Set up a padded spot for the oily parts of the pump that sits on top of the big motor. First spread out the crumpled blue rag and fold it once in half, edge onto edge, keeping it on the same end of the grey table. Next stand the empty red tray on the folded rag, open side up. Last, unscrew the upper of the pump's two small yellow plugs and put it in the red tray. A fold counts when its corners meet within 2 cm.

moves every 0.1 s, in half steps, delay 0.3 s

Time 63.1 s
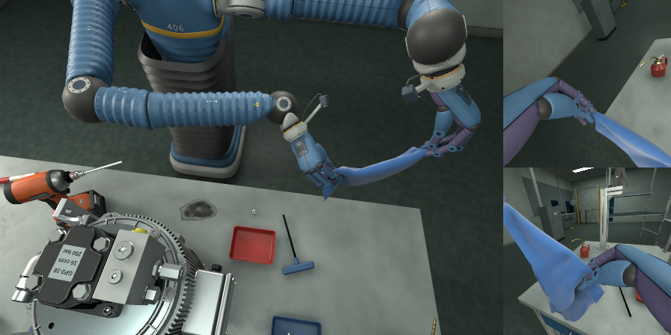C562 R565663330574564480490481402000t510536644i521545643m505549644r490542638e404630365 L603627326497598482415507553000t506462642i518455643m507450647r490458638e630625453

R501474545486496511500 L534528540498512499500
R498482532491498509500 L523520531500508500500
R497486516496498505500 L510508516501504498500
R498494508
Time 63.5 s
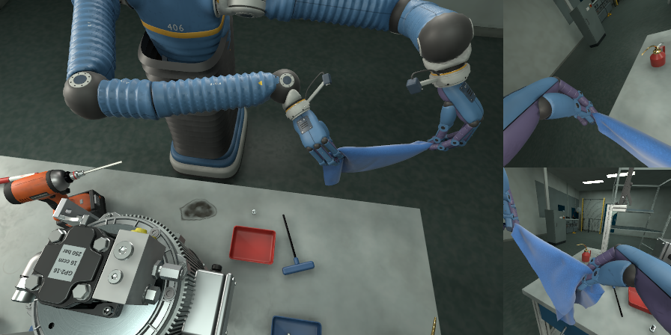C562 R565657342568569475497469405000t510536644i521545643m505549644r490542638e406627365 L614635336498598482423510564000t506462642i518455643m507450647r490458638e631638467

hold
hold
hold
L498494504
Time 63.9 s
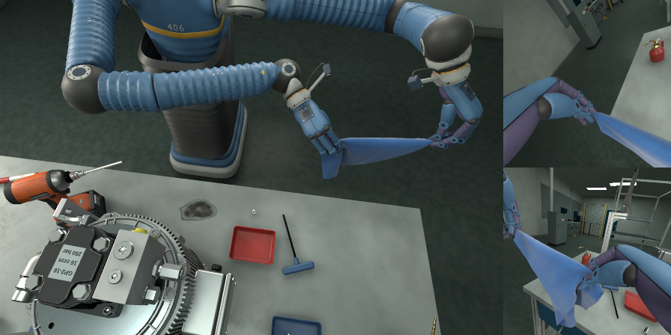C562 R565655346565571473500465406000t510535644i521545643m506549644r490542638e407623366 L618638340498598482426510566000t506462642i518455643m507450647r490458638e631642472

hold
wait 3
R498494504 L497496501503506493500
R498492504 L496498500507512485500
R499490502 L494502499511516481500
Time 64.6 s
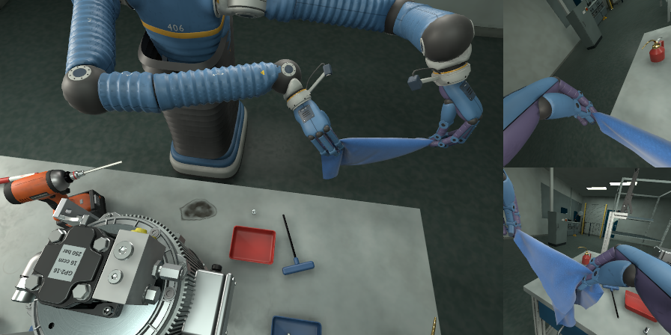C562 R565656346565571473500465406000t510535644i521545643m506549644r490542638e407624366 L618638340498598483426510566000t506462642i518455643m507450647r490458638e631642472

R497490501 L494504499514518475500
R497490501 L494504499514520474500
R498490504 L493504501514520474500
R498490504 L493504501514520474500
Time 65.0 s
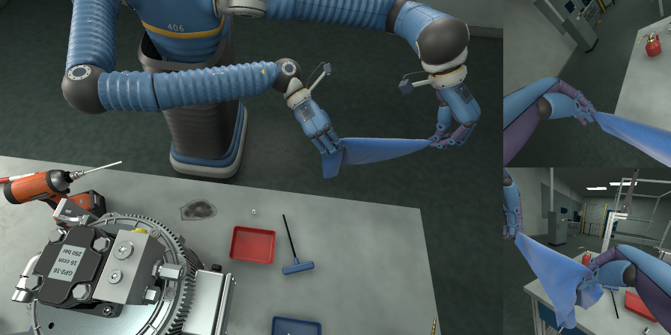C562 R565655346565571473500465406000t510535644i521545643m506549644r490542638e407623366 L618639340507599489433513573000t506462642i518455643m507450647r490458638e631641472

R498490504 L493506501515522472500
R497490501 L494508499515522472500
R497490501e510494502 L494506499513520473500
R499490502 L493506501514520474500
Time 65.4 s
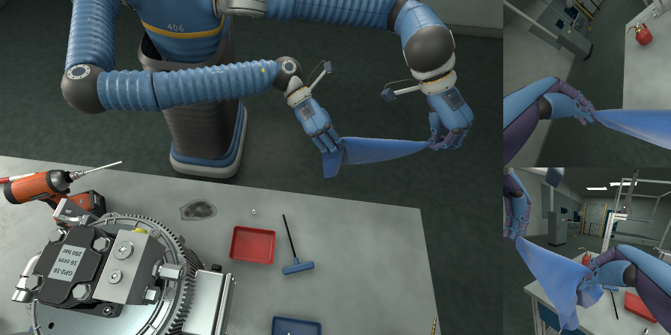C562 R565653346565571473500465406000t510535644i521545643m506549644r490542638e407623366 L618641340526597497448517584000t506462642i518455643m507450647r490458638e631638470

R498490504 L493506501514520475500
R498492504 L495504502510516478500
R497492501 L497502503508512484500
hold
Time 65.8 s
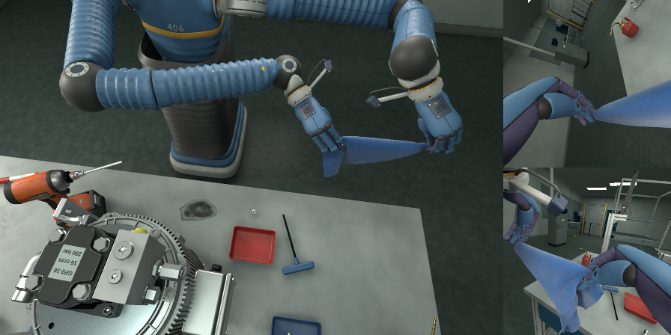C562 R565652346566571473500465406000t510535644i521545643m506549644r490542638e407621366 L618643340544590502465516592000t506462642i518455643m507450647r490458638e631637469

hold
R498496504
hold
hold
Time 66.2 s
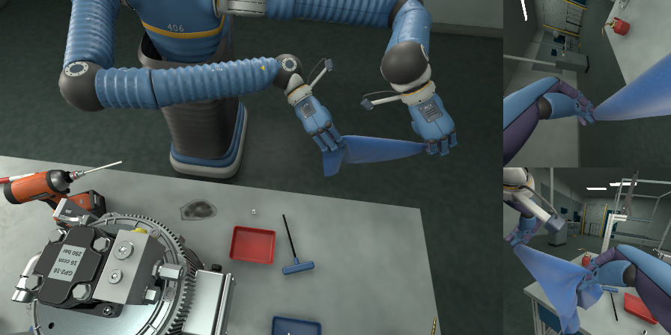C562 R565652346565571473500465406000t510535644i521545643m506549644r490542638e407621366 L618644340553585502473514595000t507462642i518455643m507450647r490458638e631636469

hold
hold
hold
hold
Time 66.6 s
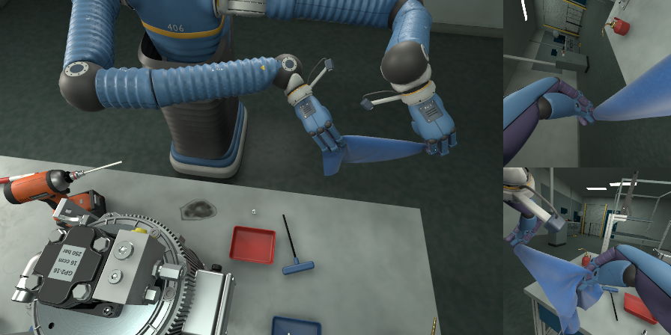C562 R565652346565571473500465406000t510535644i521545643m506549644r490542638e407621366 L618644340553585502473514595000t507462642i518455643m507450647r490458638e631637469

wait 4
R497504505 L497502505499496506500e499510502
R498514508 L500510509495490515500
R499524513 L501516512492486523500
R498530514 L502522514490482526500
R498530514 L504522515488480530500
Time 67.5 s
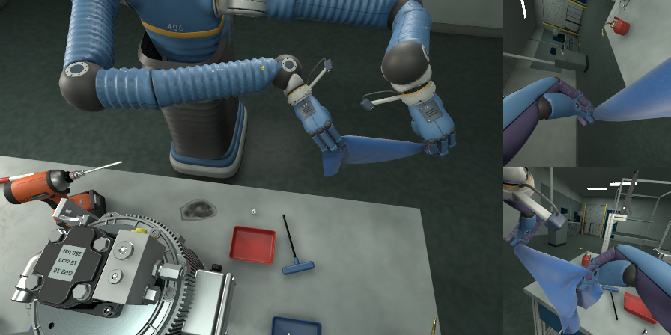C562 R565653347565571473500465406000t510535644i521545643m506549644r490542638e407621366 L618645340550587503471514595000t507462642i518455643m507450647r490458638e631637469

R498530514e508544502 L504522515488480530500
R498530514e510564502 L502522514490480531500
R497536512e509568504 L501526512491482529500
R498552508e509588509 L497538507493488519500
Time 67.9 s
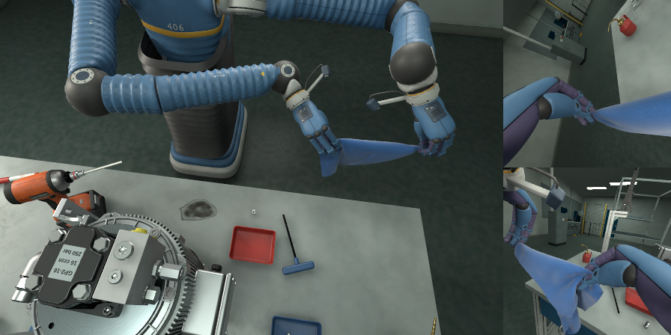C562 R565659349566571473500465406000t510535644i521545643m506549644r490542638e408626366 L617651343531595501456513589000t506462642i518455643m507450647r490458638e631641473

R497570507e509602513 L493552506496494509500
R497584503e504624520 L490562502
R495584496e501610522 L489558495
R493574486e499604526 L487556481499498502500
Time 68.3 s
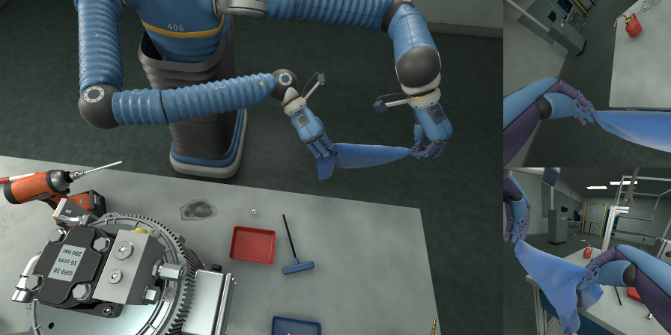C562 R565670351565571473500465406000t510535644i521545643m506549644r490542638e408640366 L617659344515599498445510583000t506462642i518455643m507450647r490458638e631645477

R491556476e496580522 L485550465500498504500
R492540470 L484540449499498506500
R495522469 L485528438499498506500
R495512469 L485520432501498507500
